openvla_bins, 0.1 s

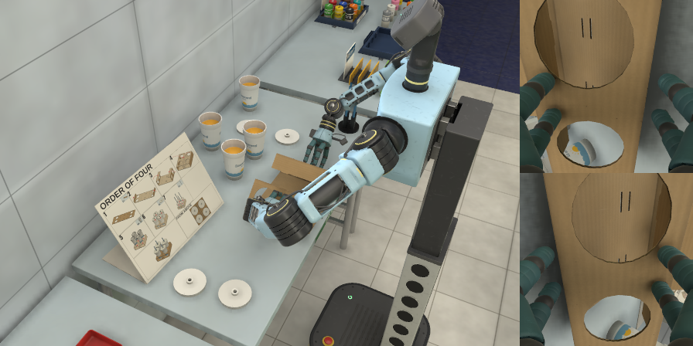R 199 -35 1925, -36 93 -6, -30 -18 -94, 88, tips 19 -52 131, 19 52 131, -19 52 131, -19 -52 131. L 66 127 1742, 36 6 93, -32 95 6, 88, tips 19 52 131, 19 -52 131, -19 -51 131, -19 52 131. Base. Camera 1325, 0 -75 -66

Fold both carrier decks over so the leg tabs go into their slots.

125 134 125 140 132 123 200 128 128 128 128 128 128 128 128 128 128 128 128 132 126 134 117 123 133 199 128 128 128 128 128 128 128 128 128 128 128 128 128 128 128
